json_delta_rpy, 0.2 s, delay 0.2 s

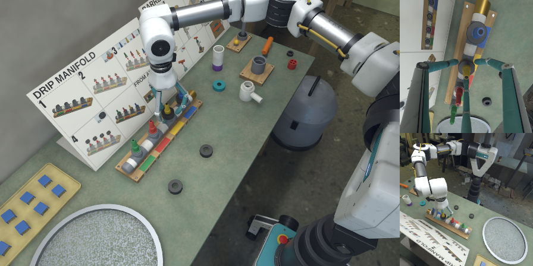R 623 -57 79, 0 0 -100, -96 27 0, 47, tips 0 -30 200, 26 15 199, -26 15 199. Base. Camera 223 403 827, 29 -49 -82, -85 -52 1

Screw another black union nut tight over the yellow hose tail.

{"arm": {"position": {"x": -0.5, "y": -0.7, "z": -0.1}, "rotation": {"roll": 0.0, "pitch": 0.0, "yaw": 24.9}, "grip": 0.28}}
